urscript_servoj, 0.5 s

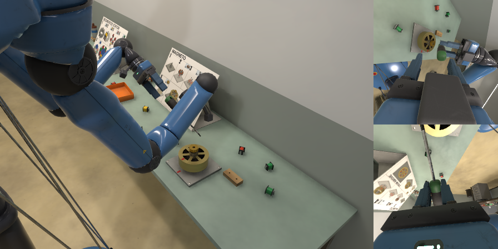R joints -2 20 95 36 -103 -78, 563 -72 224, 10 57 -81, -99 0 -12, 27. L joints -1 20 99 50 -102 17, 557 37 286, 10 -75 -65, -10 -66 75, 66. Torso joints 795. Base. Camera -134 -668 836, 63 51 -59, 64 -77 1
servoj([-0.0341, 0.3418, 1.6535, 0.6248, -1.8007, -1.3699]) # right
rq_move(182) # right
servoj([-0.0212, 0.3502, 1.7232, 0.8786, -1.7849, 0.2953]) # left
rq_move(76) # left
set_torso([0.795])
set_base([0.000, 0.000, 0.0000])

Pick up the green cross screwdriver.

servoj([-0.0333, 0.3417, 1.6538, 0.6258, -1.8010, -1.3702]) # right
rq_move(255) # right
servoj([-0.0450, 0.3587, 1.7162, 0.9161, -1.7727, 0.3340]) # left
set_base([0.000, 0.000, 0.0002])
